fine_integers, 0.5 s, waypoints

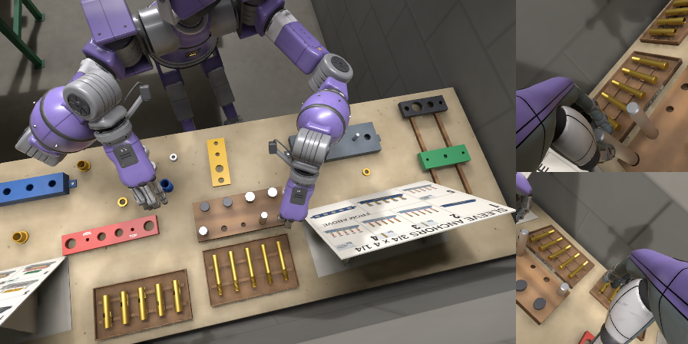R 480 -227 249, 0 0 -100, 100 0 0, 96, tips 15 -12 123, 21 106 124, 4 106 125, -13 107 122. L 651 39 124, 0 0 -100, -82 57 0, 11, tips 15 -33 124, 24 -59 125, 6 -60 125, -10 -41 57. Base. Camera 748 -120 920, -27 16 -95, 41 91 4
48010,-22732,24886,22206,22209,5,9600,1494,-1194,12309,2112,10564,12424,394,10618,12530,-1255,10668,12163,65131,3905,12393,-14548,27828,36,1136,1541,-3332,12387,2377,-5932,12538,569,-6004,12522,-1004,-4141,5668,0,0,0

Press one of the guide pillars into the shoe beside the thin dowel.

48005,-22731,24894,22201,22210,12,9600,1493,-1193,12310,2112,10562,12425,393,10616,12531,-1256,10666,12164,63064,6874,17695,-14538,27824,37,0,1726,-5311,11623,2172,-4845,12154,611,-5095,12126,-1006,-4287,5537,0,-1,0
